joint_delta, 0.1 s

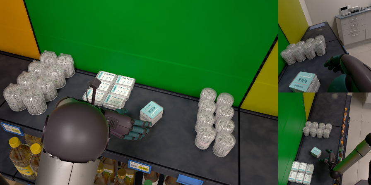R joints -90 45 28 94 94 -84 17, 79 562 72, 35 72 -60, 92 -39 7, 90, tips 15 -6 125, 21 99 126, 4 99 126, -12 100 122, -28 99 105. Torso joints 730. Camera 197 72 728, -16 67 -72, 96 28 5

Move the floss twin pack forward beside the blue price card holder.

R521550479436459541469501t500500500m500500500r500500500
